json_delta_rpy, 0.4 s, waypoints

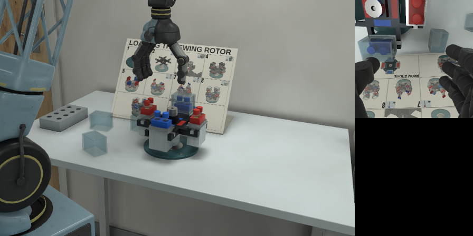R 654 166 202, 4 1 -100, -29 96 0, 104, tips 0 -69 176, 30 59 178, 0 58 178, -30 59 178. Base. Camera -213 -663 514, 70 61 -36, 67 -74 3

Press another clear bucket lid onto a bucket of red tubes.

{"arm": {"position": {"x": -13.1, "y": 49.2, "z": -7.2}, "rotation": {"roll": 0.9, "pitch": 1.9, "yaw": -0.5}, "grip": 0.49, "thumb": {"thumb_x": 0.0, "thumb_y": 14.4, "thumb_z": 0.0}, "index": {"index_x": 0.0, "index_y": -18.4, "index_z": 0.0}, "middle": {"middle_x": 0.0, "middle_y": -18.1, "middle_z": 0.0}, "ring": {"ring_x": 0.0, "ring_y": -19.1, "ring_z": 0.0}}}
